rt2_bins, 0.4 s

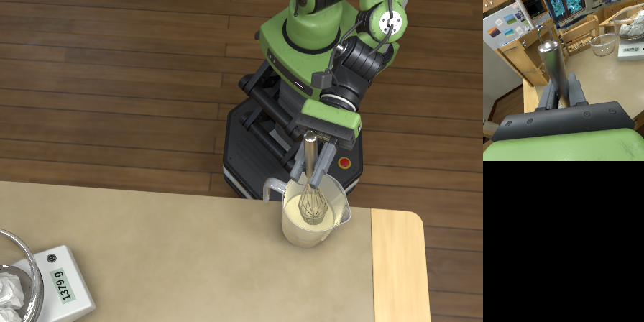R 424 358 261, 89 40 -20, 36 -91 -21, 23. Camera 708 534 1002, -27 -32 -91, -76 65 0

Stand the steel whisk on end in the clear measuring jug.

0 138 139 126 111 146 135 255
